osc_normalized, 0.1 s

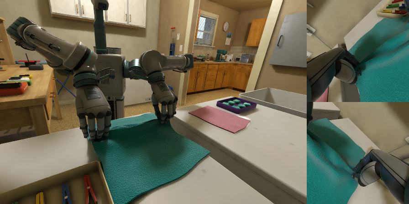R 594 140 55, -1 0 -100, 85 53 -1, 0, tips 17 36 123, 22 52 120, 4 48 123, -12 48 120, -28 50 106. L 487 316 49, -2 1 -100, -87 -48 1, 3, tips 16 -46 117, 20 -65 122, 4 -63 123, -12 -60 119, -28 -61 108. Camera 936 249 284, -93 8 -35, 6 100 5

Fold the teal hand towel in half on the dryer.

[-0.040, -0.021, 0.101, -0.007, 0.015, 0.004, 1.00, 0.000, 0.000, 0.000, 0.000, 0.000, 0.000, 0.000, 0.000, 0.000, 0.000, 0.000, 0.000, 0.000, 0.000, 0.000, -0.040, -0.014, 0.110, -0.004, 0.021, 0.002, 1.00, 0.000, 0.000, 0.000, 0.000, 0.000, 0.000, 0.000, 0.000, 0.000, 0.000, 0.000, 0.000, 0.000, 0.000, 0.000]
